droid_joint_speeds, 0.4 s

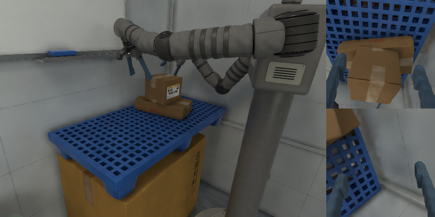R joints 24 15 9 112 46 -124 150, 604 -426 938, 58 -24 -78, 69 -37 63, 124. L joints 78 1 -61 46 -134 115 70, 636 -57 977, -16 -37 -91, 92 -40 0, 124. Camera 184 904 1205, 29 -89 -36, -94 -33 6

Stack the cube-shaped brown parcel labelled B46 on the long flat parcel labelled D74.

done
